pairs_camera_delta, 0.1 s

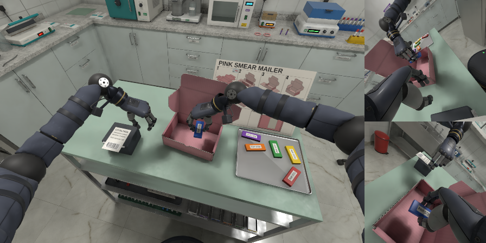R 70 29 687, 0 66 75, -98 -16 14, 29, tips 15 24 124, 24 68 125, 6 68 125, -11 43 56, -22 42 51. L -157 20 669, 5 66 75, -100 -2 9, 30, tips 15 -24 124, 24 -69 125, 6 -69 125, -10 -40 66, -21 -39 59. Base. Head 0 49. Camera 1516, 0 -66 -75

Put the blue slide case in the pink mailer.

R: position x=-42 y=-13 z=+17 rotation rx=+0.6 ry=+5.2 rz=+6.0 grip=-15 thumb thumb_x=+2 thumb_y=+18 thumb_z=-5 index index_x=-1 index_y=-9 index_z=-2 middle middle_x=-1 middle_y=-9 middle_z=-3 ring ring_x=+0 ring_y=+0 ring_z=+0 little little_x=+0 little_y=+0 little_z=+0 | L: position x=+0 y=+0 z=+0 grip=+1 thumb thumb_x=+0 thumb_y=+0 thumb_z=+0 ring ring_x=+0 ring_y=+0 ring_z=+0 little little_x=+0 little_y=+0 little_z=-1 | base forward=+0 left=+0 turn_left=+0.0 | head pan=+0.1 tilt=-0.1
